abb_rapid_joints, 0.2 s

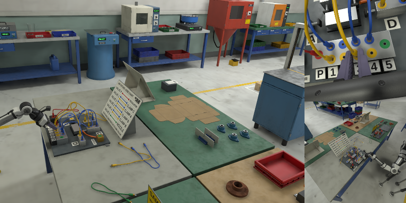R joints -104 52 76 107 -55 -70 0, 679 397 95, 65 11 -75, 16 -99 0, 11. Torso joints 686. Base. Camera 691 -1183 1003, 35 83 -43, 93 -36 5
MoveAbsJ [-104.3,52.1,75.8,106.6,-55.0,-70.2,0.0], vmax, fine, tool0;
g_MoveTo 11.0;
Set_torso [685.9];
Set_base [0.0,0.0,0.0];

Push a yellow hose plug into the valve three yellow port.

MoveAbsJ [-104.3,51.3,76.4,106.0,-54.2,-69.4,0.4], vmax, fine, tool0;
g_MoveTo 0.0;
Set_base [0.1,0.0,0.0];
